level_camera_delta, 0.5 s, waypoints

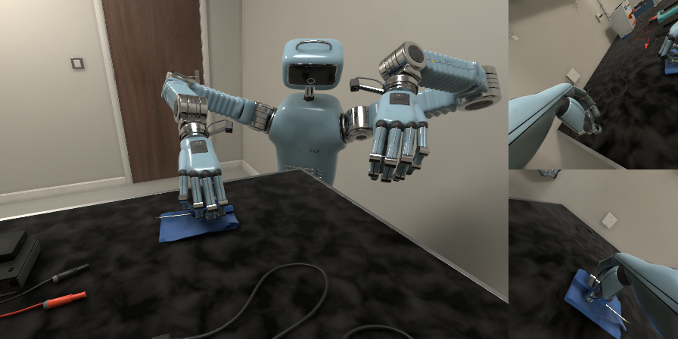R -87 308 521, 0 100 0, 29 0 -96, 11, tips 16 74 127, 25 102 128, 7 101 127, -12 99 122, -28 98 106. L 240 202 491, 0 100 0, 36 0 93, 20, tips 16 -71 126, 25 -107 127, 6 -108 127, -12 -108 122, -28 -111 106. Camera 334, 0 38 92, 100 -1 0

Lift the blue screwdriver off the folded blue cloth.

R492494498500500500489t501512496i499491498m500496499r500498499l500500500 L500500500500500500499t500500500i500500500m500500500r500500500l501500500
